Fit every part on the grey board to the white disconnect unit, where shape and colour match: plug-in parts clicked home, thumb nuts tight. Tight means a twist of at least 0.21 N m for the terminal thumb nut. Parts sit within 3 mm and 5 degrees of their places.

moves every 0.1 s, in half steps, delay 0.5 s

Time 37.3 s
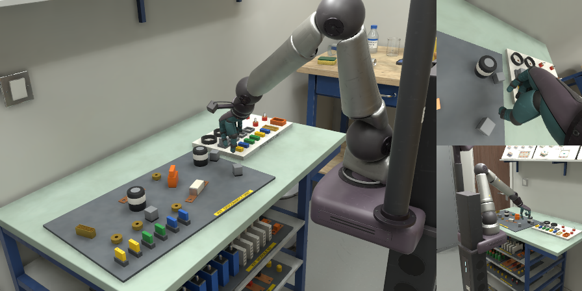C524 R503640559500600500461500592021t515522624i515572626m506543574r490540566l479539560e564533483

hold
hold
hold
hold
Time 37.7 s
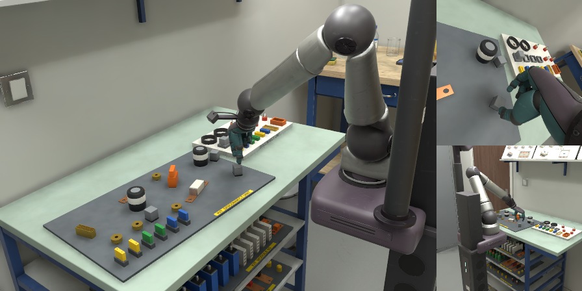C524 R508643549500600501478499597021t515522624i515572626m506543574r490540566l479539560e564538470

R500500500
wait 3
R503510500
R503522500
R503530500500502500500
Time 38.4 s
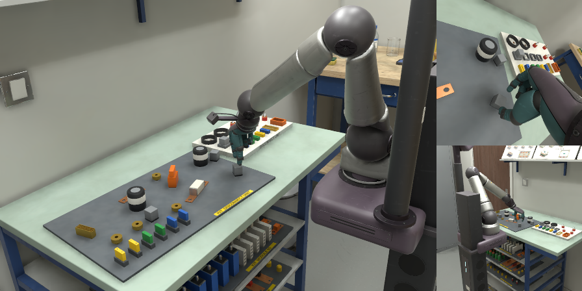C524 R508644548500600500478500598021t515522624i515572626m506543574r490540566l479539560e564538470

R501530502
R501528502
R501526502
R503518500
hold
